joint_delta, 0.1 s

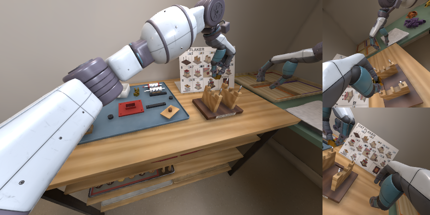R joints 110 88 -58 100 89 -63 7, 706 -590 166, 10 4 -99, 99 10 10, 47, tips 21 25 153, 30 91 154, 6 92 154. L joints 126 -4 -65 69 84 -77 -5, 752 -339 200, -1 1 -100, -25 97 2, 2, tips 21 -42 152, 24 -73 154, 9 -56 79. Torso joints 280. Camera 264 -9 401, 78 -8 -62, -11 -99 0

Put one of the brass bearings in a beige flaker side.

R499500499500500502500499t500499500m500499500 L545460423431564569482498t501488496i502514495m500500500 T501
